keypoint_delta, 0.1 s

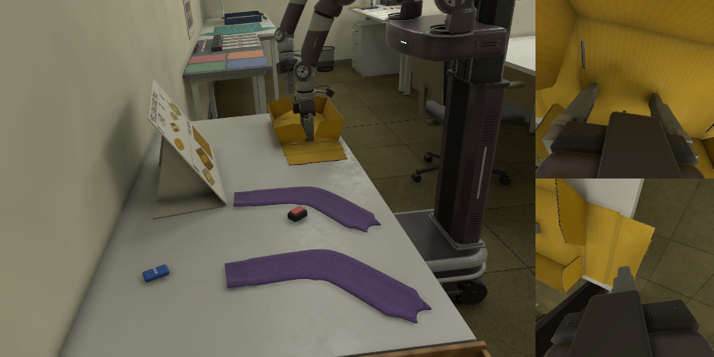R 55 478 1760, 4 95 -32, -51 29 81, 0. L 96 541 1414, 0 100 0, -7 0 100, 94. Base. Camera 556, -4 45 89, 100 8 0

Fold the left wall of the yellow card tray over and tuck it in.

R502513525501493484503499494 L500512500502501504502501495 B500500500
